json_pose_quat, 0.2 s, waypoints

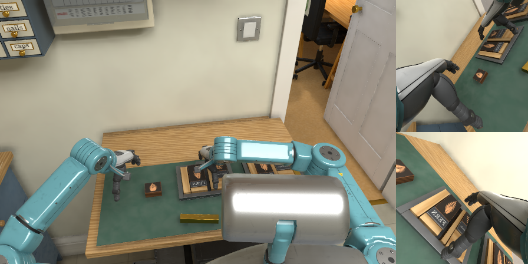R 577 45 944, 2 0 -100, 99 15 2, 96, tips 16 -24 116, 21 119 117, 4 119 117. L 502 304 1034, 1 0 -100, -93 37 0, 96, tips 15 25 116, 21 -118 117, 5 -119 117. Camera -155 171 1729, 77 -10 -63, -15 -99 -3
{"right": {"position": [0.577, 0.045, 0.944], "rotation": [0.010, 0.653, 0.757, 0.006], "gripper": 0.096, "thumb": [0.016, -0.024, 0.116], "index": [0.021, 0.119, 0.117], "middle": [0.004, 0.119, 0.117]}, "left": {"position": [0.502, 0.304, 1.034], "rotation": [0.003, -0.561, 0.828, 0.000], "gripper": 0.096, "thumb": [0.015, 0.025, 0.116], "index": [0.021, -0.118, 0.117], "middle": [0.005, -0.119, 0.117]}}

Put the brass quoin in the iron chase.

{"right": {"position": [0.562, 0.051, 0.948], "rotation": [0.006, 0.599, 0.801, 0.004], "index": [0.022, 0.118, 0.117]}}
